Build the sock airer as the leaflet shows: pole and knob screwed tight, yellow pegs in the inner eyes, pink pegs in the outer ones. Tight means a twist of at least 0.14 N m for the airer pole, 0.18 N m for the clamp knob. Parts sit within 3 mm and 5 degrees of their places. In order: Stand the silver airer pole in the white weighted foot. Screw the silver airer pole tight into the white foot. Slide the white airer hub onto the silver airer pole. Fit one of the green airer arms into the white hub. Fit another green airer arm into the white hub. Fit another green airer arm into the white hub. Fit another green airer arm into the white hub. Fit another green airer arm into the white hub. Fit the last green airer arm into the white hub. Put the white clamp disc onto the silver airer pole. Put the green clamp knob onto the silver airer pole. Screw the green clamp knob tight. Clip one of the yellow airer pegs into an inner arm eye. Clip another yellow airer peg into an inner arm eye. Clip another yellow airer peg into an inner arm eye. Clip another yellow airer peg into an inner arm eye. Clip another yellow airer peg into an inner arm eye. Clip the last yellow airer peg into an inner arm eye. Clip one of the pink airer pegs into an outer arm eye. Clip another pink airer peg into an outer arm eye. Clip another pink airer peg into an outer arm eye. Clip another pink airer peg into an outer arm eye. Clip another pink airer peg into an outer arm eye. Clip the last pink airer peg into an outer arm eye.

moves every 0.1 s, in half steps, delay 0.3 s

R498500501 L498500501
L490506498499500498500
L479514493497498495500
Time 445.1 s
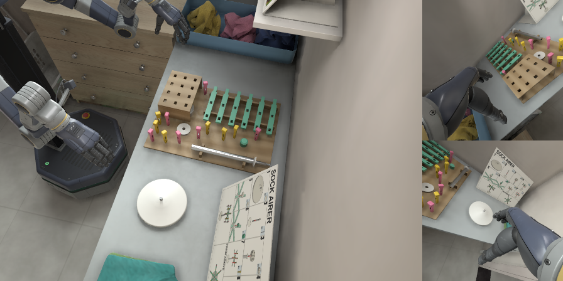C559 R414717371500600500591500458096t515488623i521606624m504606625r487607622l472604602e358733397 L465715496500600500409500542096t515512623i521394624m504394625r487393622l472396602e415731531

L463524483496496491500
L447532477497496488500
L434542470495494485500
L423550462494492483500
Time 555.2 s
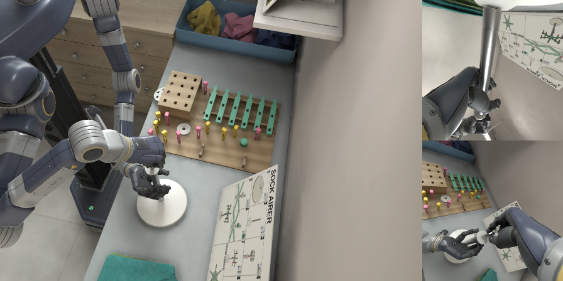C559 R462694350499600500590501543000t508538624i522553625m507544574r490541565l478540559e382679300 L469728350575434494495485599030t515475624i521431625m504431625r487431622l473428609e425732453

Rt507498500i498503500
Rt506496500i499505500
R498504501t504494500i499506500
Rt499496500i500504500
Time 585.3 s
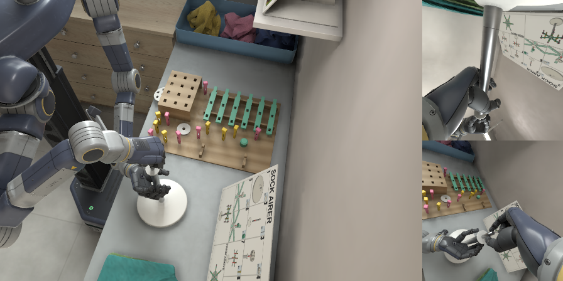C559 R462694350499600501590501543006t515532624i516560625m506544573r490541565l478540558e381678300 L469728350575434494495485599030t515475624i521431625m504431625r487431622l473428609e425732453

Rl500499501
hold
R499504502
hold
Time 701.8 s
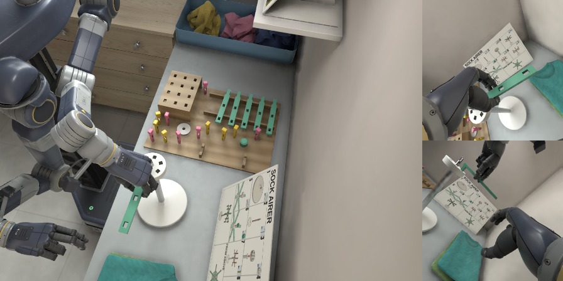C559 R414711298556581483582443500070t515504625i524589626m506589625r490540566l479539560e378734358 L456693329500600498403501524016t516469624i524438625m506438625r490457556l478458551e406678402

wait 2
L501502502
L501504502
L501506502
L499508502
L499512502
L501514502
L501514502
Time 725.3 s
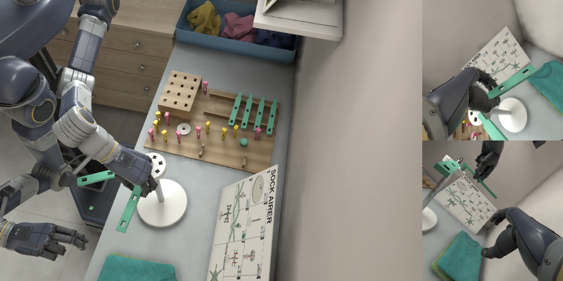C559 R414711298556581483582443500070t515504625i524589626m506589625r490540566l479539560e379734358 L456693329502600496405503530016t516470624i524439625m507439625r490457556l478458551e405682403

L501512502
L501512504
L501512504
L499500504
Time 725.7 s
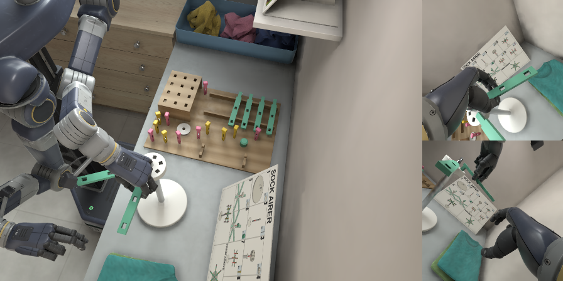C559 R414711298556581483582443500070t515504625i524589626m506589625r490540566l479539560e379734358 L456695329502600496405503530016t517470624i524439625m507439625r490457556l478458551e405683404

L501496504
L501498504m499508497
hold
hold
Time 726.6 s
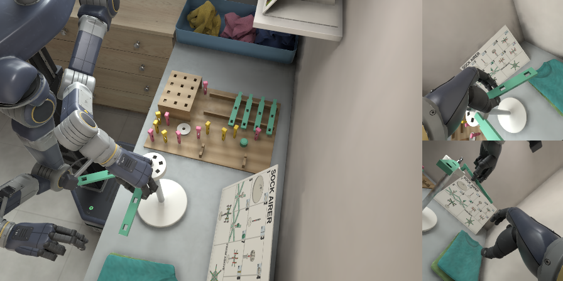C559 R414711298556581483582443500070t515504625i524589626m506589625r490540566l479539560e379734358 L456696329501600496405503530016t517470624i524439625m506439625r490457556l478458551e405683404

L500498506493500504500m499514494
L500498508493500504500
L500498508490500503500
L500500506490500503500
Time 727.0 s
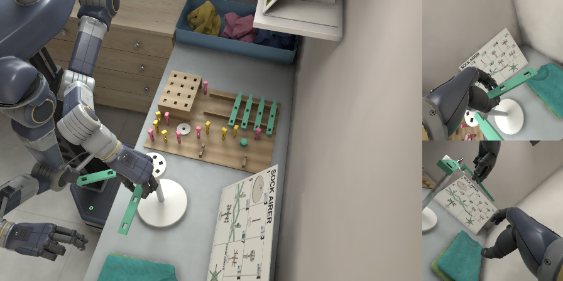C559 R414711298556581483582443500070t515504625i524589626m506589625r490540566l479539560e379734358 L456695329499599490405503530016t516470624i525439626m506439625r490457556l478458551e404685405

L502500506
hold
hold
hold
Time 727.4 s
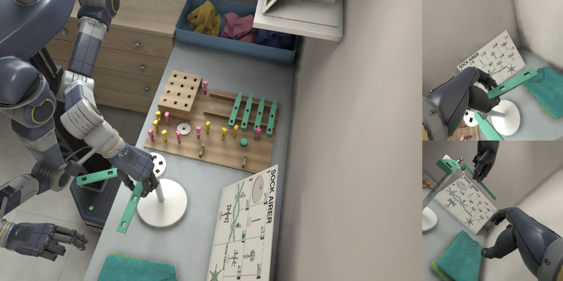C559 R414711298556581483582443500070t515504625i524589626m506589625r490540566l479539560e379734358 L456694330497599484405502530016t516470624i524439625m505439625r490457556l478458551e403687405

L499502504
L499502502t501469487i496517493
L499504502
hold
L499504504
hold
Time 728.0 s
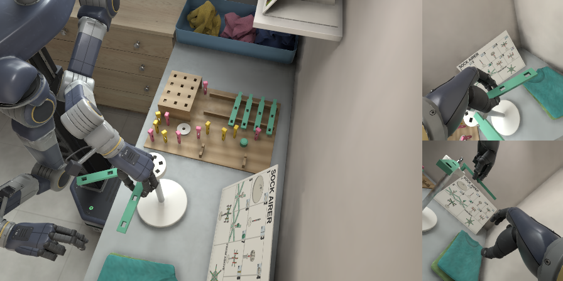C559 R414711298556581483582443500070t515504625i524589626m506589625r490540566l479539560e379734358 L456694330497599484405502530016t515470624i523439625m505439625r490457556l478458551e403687405

hold
hold
hold
L499502504
L499500502
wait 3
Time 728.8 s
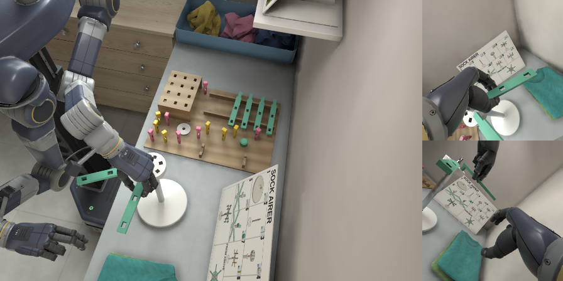C559 R414711298556581483582443500070t515504625i524589626m506589625r490540566l479539560e379734358 L456694329497599484405502530016t515470624i522439625m505439625r490457556l478458551e403687405

Lt501470488
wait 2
L501502502
L500502500
hold
L500502500
L500504500
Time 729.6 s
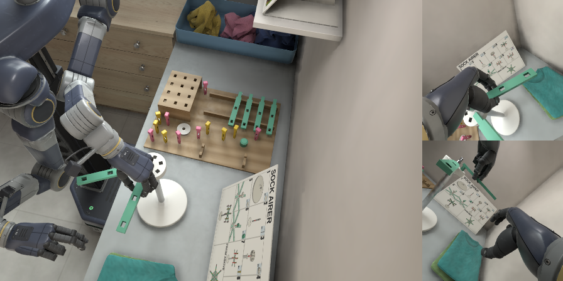C559 R414711298556581483582443500070t515504625i524589626m506589625r490540566l479539560e379734358 L456694329497599484405502530016t514470624i522439625m505439625r490457556l478458551e403687405

L500506500
L499508502
L499508502
L499508502
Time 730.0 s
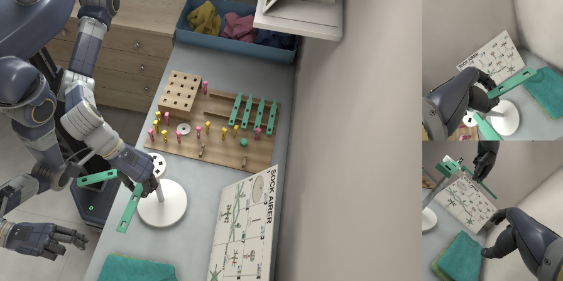C559 R414711298556581483582443500070t515504625i524589626m506589625r490540566l479539560e379734358 L456695329497599484405502530016t514470624i522439625m505439625r490457556l478458551e403687405

L501510502
L501510502
L501510502
L499508502
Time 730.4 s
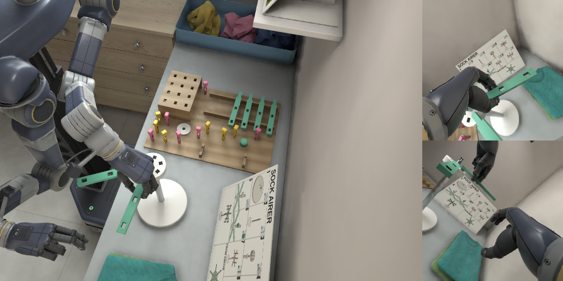C559 R414711298556581483582443500070t515504625i524589626m506589625r490540566l479539560e379734358 L456696329497599484405502530016t514470624i522439625m505439625r490457556l478458551e403688406

L499506502
L501504502
hold
hold
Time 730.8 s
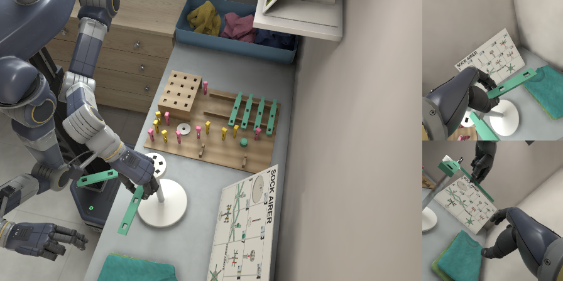C559 R414711298556581483582443500070t515504625i524589626m506589625r490540566l479539560e379734358 L456698329497599484405502530016t514470624i522439625m505439625r490457556l478458551e403689406

hold
L497502503498506501500
L493502504498510501500
L487502506500516500500
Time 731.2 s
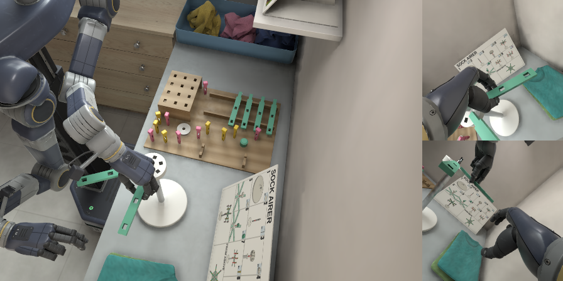C559 R414711298556581483582443500070t515504625i524589626m506589625r490540566l479539560e379734358 L456698329497599484405502530016t514470624i522439625m505439625r490457556l478458551e403689406

L484502509500520500500
L482500511500524500500
L482500511500528500500
L481500514500530500500
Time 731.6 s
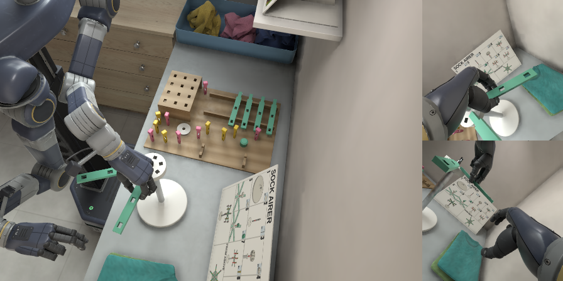C559 R414711298556581483582443500070t515504625i524589626m506589625r490540566l479539560e379734358 L454698329496599484408502539016t514470624i522439625m505439625r490457556l478458551e402690407

L482500516498530501500e488510508
L482502516500528500500
L484502515500528500500
L484502517500528500500
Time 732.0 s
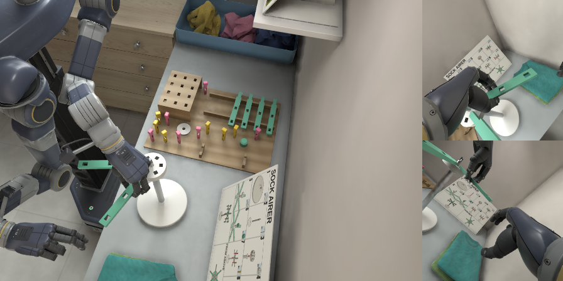C559 R414711298556581483582443500070t515504625i524589626m506589625r490540566l479539560e379734358 L450698332493599485418502557016t514470624i522439625m505439625r490457556l478458551e400694409

L484502517500530500500
L487502518500530500500
L489502518501528502500
L489502520501528502500
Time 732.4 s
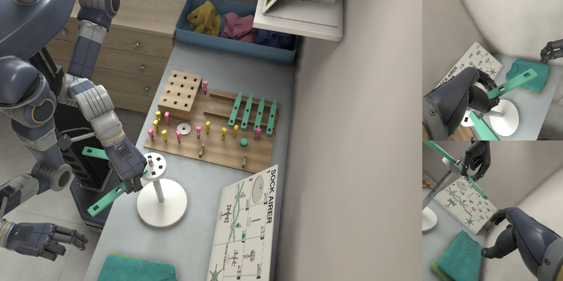C559 R414711298556581483582443500070t515504625i524589626m506589625r490540566l479539560e379734358 L446698335490599487432503574016t514470624i522439625m505439625r490457556l478458551e398696411

L490502522498528501500
L492502521498528501500
L492502521501528502500e503498497
L494500521501526502500
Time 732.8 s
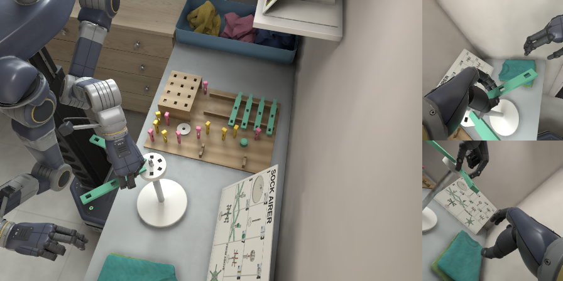C559 R414711298556581483582443500070t515504625i524589626m506589625r490540566l479539560e379734358 L443698339487599490450502587016t514470624i522439625m505439625r490457556l478458551e399698411

L495500518500522500500
L496502516500518500500
L497502511500512500500
hold
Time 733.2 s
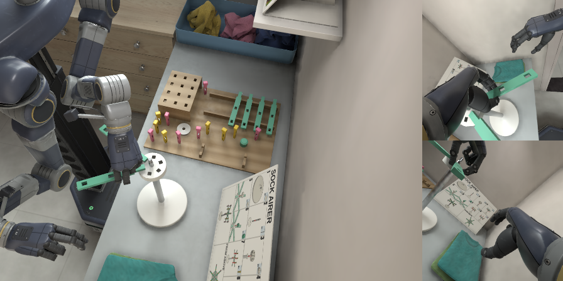C559 R414711298556581483582443500070t515504625i524589626m506589625r490540566l479539560e379734358 L441698343485599493469503595016t514470624i522439625m505439625r490457556l478458551e400698411

hold
hold
L501502502501498502500
L501502502501496502500
L502502499500494500500
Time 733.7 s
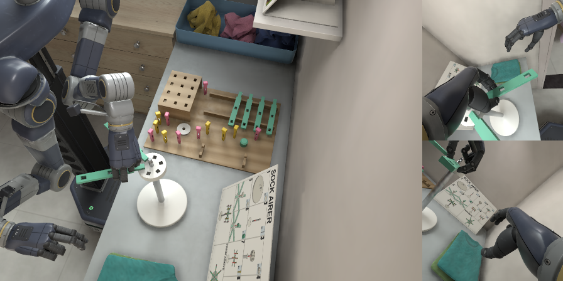C559 R414711298556581483582443500070t515504625i524589626m506589625r490540566l479539560e378734358 L441698344485599494476503597016t514470624i522439625m505439625r490457556l478458551e401699411

L500502500500494500500
L501502502500496500500
hold
hold
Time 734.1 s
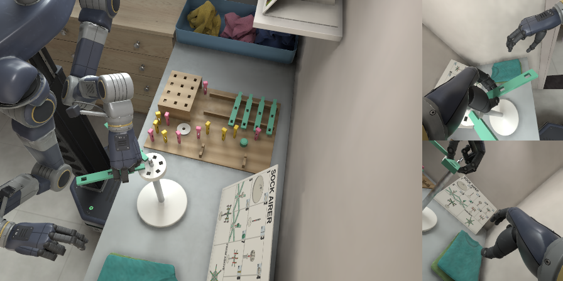C559 R414711298556581483582443500070t515504625i524589626m506589625r490540566l479539560e379734358 L441698344485599494473502596016t514470624i522439625m505439625r490457556l478458551e401699411

Lt501477492i499513495m500511495
Lt500492498i500504499m500504499
Lt500501500i500499500m500499500
Lt500502500i499498500m500498500
Lt500502500i499497500m500497500
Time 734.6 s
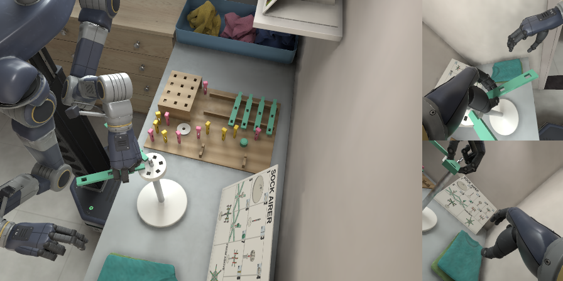C559 R414711298556581483582443500070t515504625i524589626m506589625r490540566l479539560e379734358 L441698344485599493472502596016t513470624i522439625m505439625r490457556l478458551e401699411

Lt500503500i500496500m500496500
Lt501507500i501492500m500492500r500502504l500502503
Lt501505500m501493500l500501503
Li501496500r500502507l501502506
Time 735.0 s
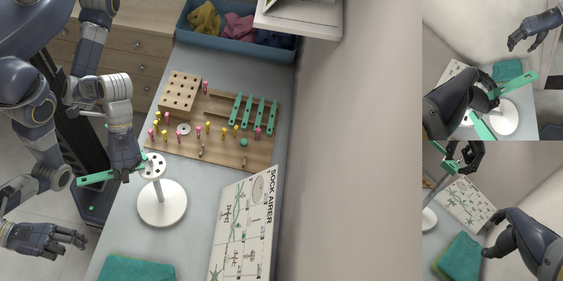C559 R414711298556581483582443500070t515504625i524589626m506589625r490540566l479539560e379734358 L441698344485599493472502596021t513473624i522437625m505437626r490457556l478458551e401699411

Lt501500500r500500504l500501503
Lr500500502l501502503
Lr500500502l501501503
hold
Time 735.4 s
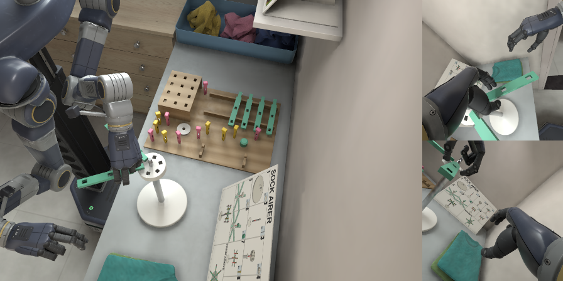C559 R414711298556581483582443500070t515504625i524589626m506589625r490540566l479539560e379734358 L441698344485599493472502596034t514478624i523429625m506429626r490459560l478459554e401699411

Lr500500502l500500502
Lr500500502
hold
Lr500501501
L499504502
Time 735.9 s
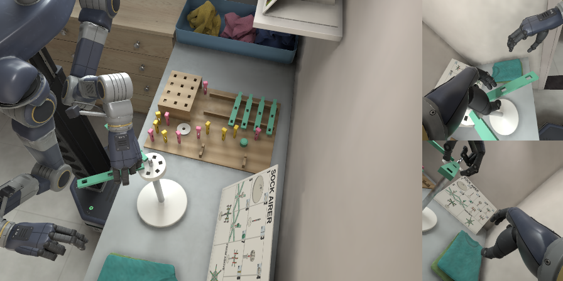C559 R414711298556581483582443500070t515504625i524589626m506589625r490540566l479539560e378734358 L441698344485599493472502596034t515478624i523429626m506428626r490459565l479461559e401699411

L498504501
hold
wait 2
L502488506
L507470510
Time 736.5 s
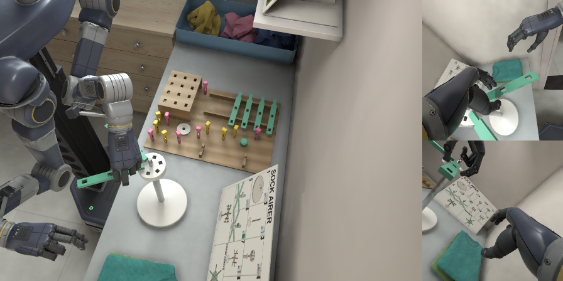C559 R414711298556581483582443500070t515504625i524589626m506589625r490540566l479539560e378734358 L441698344485599493472502596034t515478624i523429626m506428626r490460566l479461559e401699411

L516456520
L526450532500496500500e513468482
L540456551501490498500
L551470567503484497500
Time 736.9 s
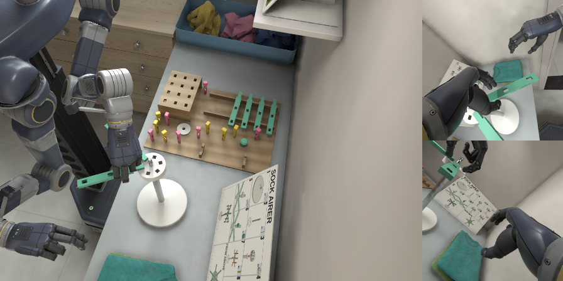C559 R414711298556581483582443500070t515504625i524589626m506589625r490540566l479539560e378734358 L442694345485599493472502596034t515478624i523429626m506428626r490460566l479461559e401697410

L559486574503480497500
L564498577503474497500e525504499
L564504577505472496500
L562506576507472496500e507494496
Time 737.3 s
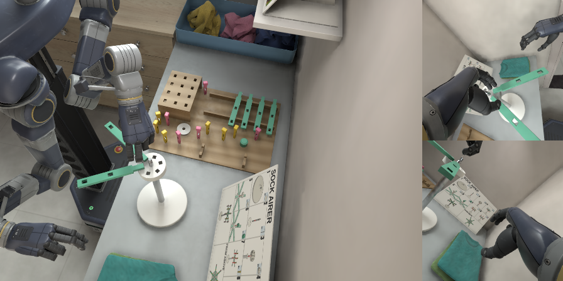C559 R414711298556581483582443500070t515504625i524589626m506589625r490540566l479539560e379734358 L452685356487599493463502593034t515478624i523429626m506428626r490460566l479461559e405693407

L562506576507470494500e489476491
L557506573505470494500e480466487
L559506574505470494500e485458486
L562504576505472496500e491452484
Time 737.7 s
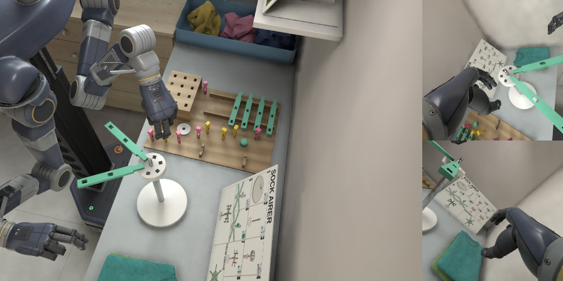C559 R414711298556581483582443500070t515504625i524589626m506589625r490540566l479539560e379734358 L466685373491599494444500583034t515478624i523429626m506428626r490460566l479461559e410693407

L564504575507472496500e499450484
L565506575507470494500e518470489
L564510575507470494500
L562516576505472494500
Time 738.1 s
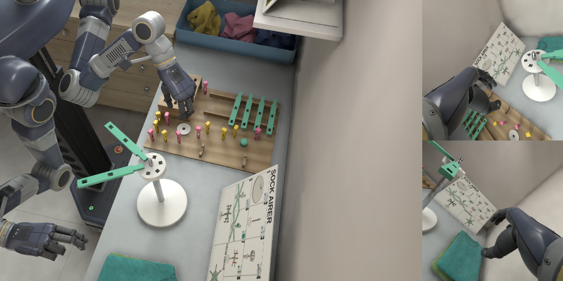C559 R414711298556581483582443500070t515504625i524589626m506589625r490540566l479539560e379734358 L480686389495600496427499568034t515478624i523429626m506428626r490460566l479461559e407684404

L558532571503478497500e540514503
L555548567501482498500
L551560562501486498500
L548564559501488498500
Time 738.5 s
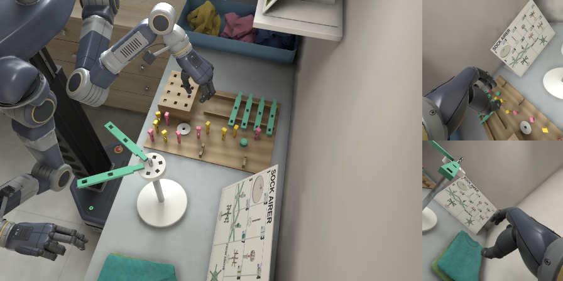C559 R414711298556581483582443500070t515504625i524589626m506589625r490540566l479539560e379734358 L494689405499600499414500551034t515478624i523429626m506428626r490460566l479461559e414682402

L548566559500488500500e533528513
L546566559500488500500
L546566559499490498500e538540524
L546566559499490498500
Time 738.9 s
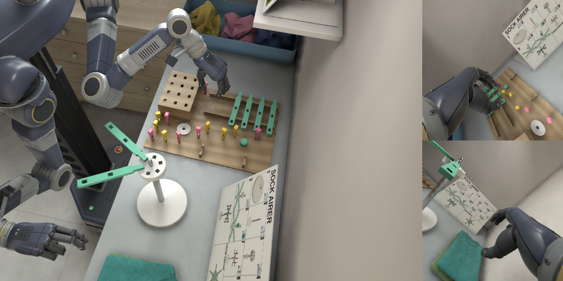C559 R414711298556581483582443500070t515504625i524589626m506589625r490540566l479539560e379734358 L505701419500600500409500542034t515478624i523429626m506428626r490460566l479461559e422688405

L548568559500488500500
L548568559500488500500
L548570557500490500500
L545572554501490498500e533524526
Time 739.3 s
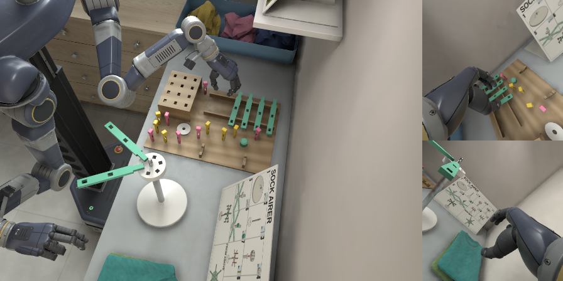C559 R414711298556581483582443500070t515504625i524589626m506589625r490540566l479539560e379734358 L516715431500600499406500534034t515478624i523429626m506428626r490460566l479461559e431695409

L540574553501492498500
L533578551499494498500
L526584547
L519588542e511528530
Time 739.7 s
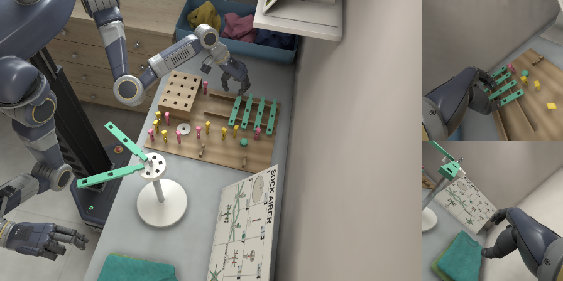C559 R414711298556581483582443500070t515504625i524589626m506589625r490540566l479539560e379734358 L526731444499600500404500527034t515478624i523429626m506428626r490460566l479461559e439700415

L514582533
L509574522
L503558512
L499538504
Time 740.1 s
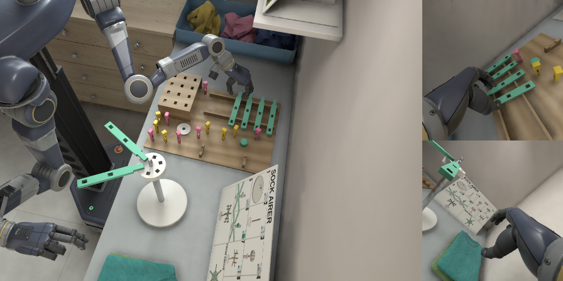C559 R414711298556581483582443500070t515504625i524589626m506589625r490540566l479539560e378734358 L532749453500600499403500525034t515478624i523429626m506428626r490460566l479461559e443707422

L499520502
hold
hold
hold
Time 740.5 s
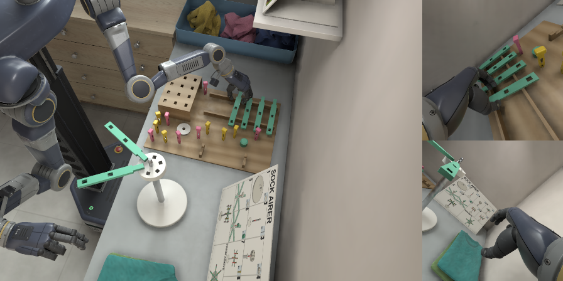C559 R414711298556581483582443500070t515504625i524589626m506589625r490540566l479539560e379734358 L533759456500600499403500525034t515478624i523429626m506428626r490460566l479461559e443712426

hold
hold
L498502499
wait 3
L499512504
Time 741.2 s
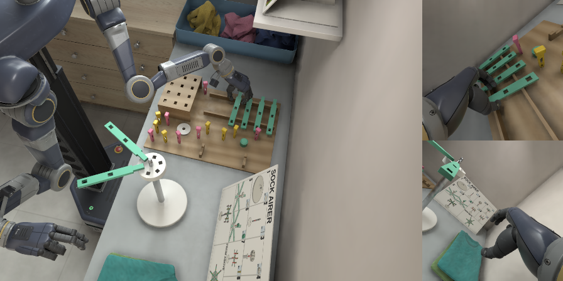C559 R414711298556581483582443500070t515504625i524589626m506589625r490540566l479539560e379734358 L533759455500600499403500525034t515478624i523429626m506428626r490460566l479461559e443712427

L498522507502500501500
L496526507e499504502
L496524507
L497524505
L497524503
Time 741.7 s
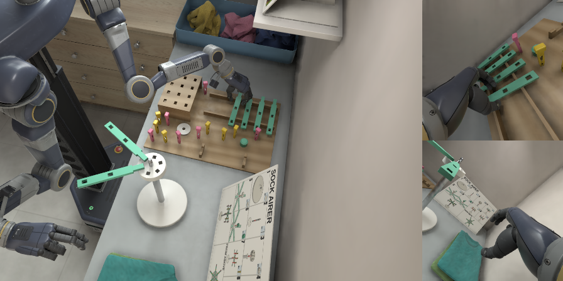C559 R414711298556581483582443500070t515504625i524589626m506589625r490540566l479539560e379734358 L533762456500600500403500525034t515478624i523429626m506428626r490460566l479461559e442713427

L499516502
hold
hold
hold
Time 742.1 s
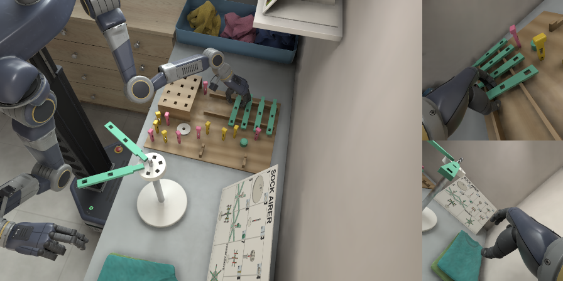C559 R414711298556581483582443500070t515504625i524589626m506589625r490540566l479539560e378734358 L532766457499600501403499525034t515478624i523429626m506428626r490460566l479461559e442714428

Lt500496500i501505500m500506499
hold
Lt500496500i500506500m500506500
Lt500496500i500506500m500505500
Li500506500m500505500
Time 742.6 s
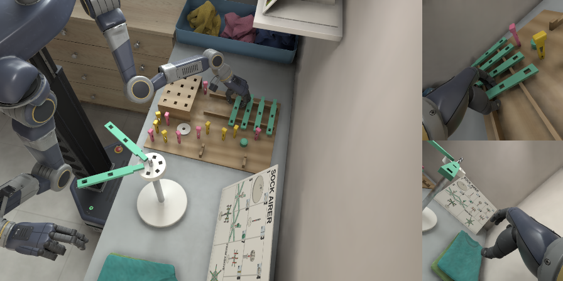C559 R414711298556581483582443500070t515504625i524589626m506589625r490540566l479539560e378734358 L532767457499600501403499525030t515476624i524432626m506431625r490460566l479461559e442714428

Lt500496500i500506500m500505500
Lt500501500i500501499m500505500
Lt500494499i499504499m500502499
Lt502481494i498510496m500507496r500499498l500499498
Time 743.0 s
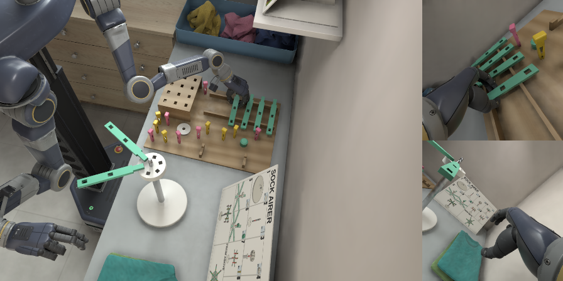C559 R414711298556581483582443500070t515504625i524589626m506589625r490540566l479539560e379734358 L532767457499600501403499525020t515473624i524438626m506438625r490460566l479461559e442714428

Lt503468488i497515494m499512493r500500497l501500497
Lt504467486i497517493m499514492l501500497
Lt504467487m499515493r500500497l501499498
Lr500500497l500500498
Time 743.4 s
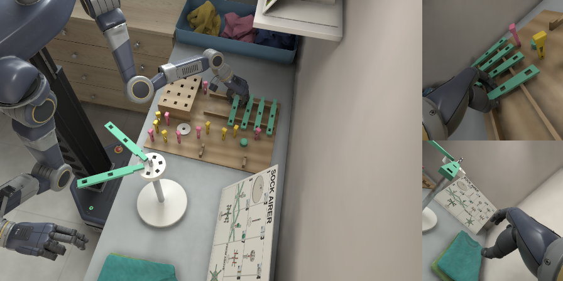C559 R414711298556581483582443500070t515504625i524589626m506589625r490540566l479539560e379734358 L532767457499600501403499525017t515472624i524440625m506440625r490459565l479461558e442714428

Ll500500498
Lr500500497l500500498
hold
Lr500499497l500499498
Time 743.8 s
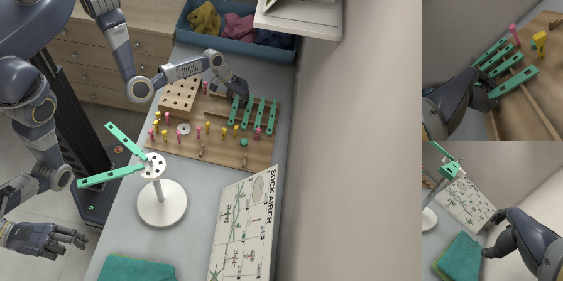C559 R414711298556581483582443500070t515504625i524589626m506589625r490540566l479539560e379734358 L532767457499600501403499525016t515471624i523440625m506440625r491460561l479461555e442714428

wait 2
Lr499499499l500499499e497506505
Le489522520
Le483532534
L501502502r500499499l500499499e482534539
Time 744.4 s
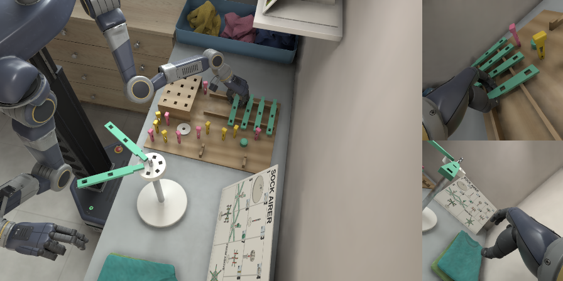C559 R414711298556581483582443500070t515504625i524589626m506589625r490540566l479539560e378734358 L532767457499600501403499525016t515471624i523440625m506440625r491459557l479460552e442714428

Le484532538
L498492501
L498476501
L498454501
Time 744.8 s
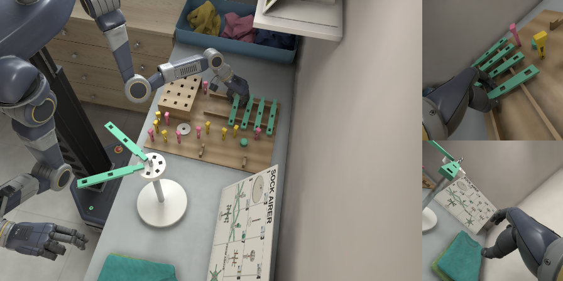C559 R414711298556581483582443500070t515504625i524589626m506589625r490540566l479539560e379734358 L533767457499600501403499525016t515471624i523440625m506440625r490458556l478458551e439720435

L494436500
L492418500
L487410500
L482408495
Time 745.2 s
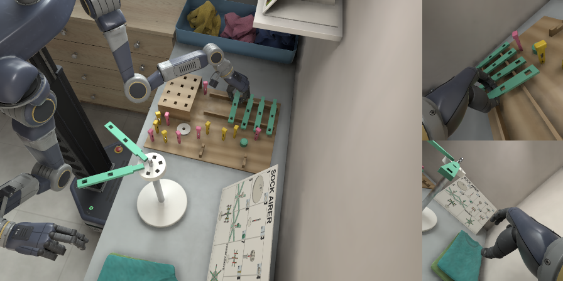C559 R414711298556581483582443500070t515504625i524589626m506589625r490540566l479539560e379734358 L532759457500600501403500525016t515471624i523440625m506440625r490458556l478458551e438721436

L475408486e514472471
L468412476
L461418468
L458422462
